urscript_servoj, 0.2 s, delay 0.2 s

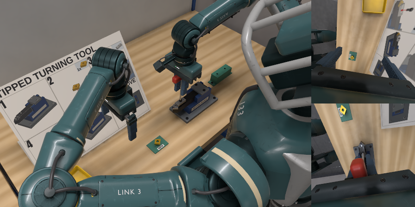R joints 123 16 -109 107 -60 74 170, 367 -12 136, -1 0 -100, 100 3 -1, 17. L joints 121 59 -100 120 -68 97 -30, 365 238 176, 0 0 -100, 100 -1 0, 110. Torso joints 329. Base. Camera -57 495 785, 49 -46 -74, -68 -73 1
servoj([2.1535, 0.2831, -1.8966, 1.8680, -1.0558, 1.2978, 2.9615]) # right
rq_move(216) # right
servoj([2.1166, 1.0363, -1.7533, 2.0871, -1.1864, 1.6885, -0.5289]) # left
rq_move(0) # left
set_torso([0.329])
set_base([0.000, 0.000, 0.0000])

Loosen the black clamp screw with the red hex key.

servoj([2.1473, 0.2830, -1.9037, 1.8752, -1.0650, 1.2873, 2.9660]) # right
rq_move(255) # right
servoj([2.1158, 1.0362, -1.7538, 2.0871, -1.1873, 1.6879, -0.5294]) # left
